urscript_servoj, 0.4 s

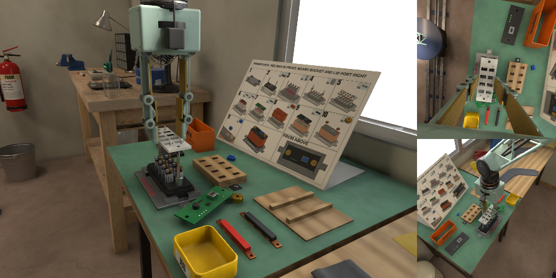R joints 14 43 97 0 40 76, 819 -190 139, 0 0 -100, 100 0 0, 49. Torso joints 155. Camera 620 -736 325, 46 82 -34, 88 -48 2
servoj([0.2371, 0.7494, 1.6942, 0.0032, 0.6996, 1.3318])
rq_move(184)
set_torso([0.155])

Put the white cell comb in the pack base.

servoj([0.2361, 0.7521, 1.6980, 0.0031, 0.6920, 1.3329])
rq_move(197)
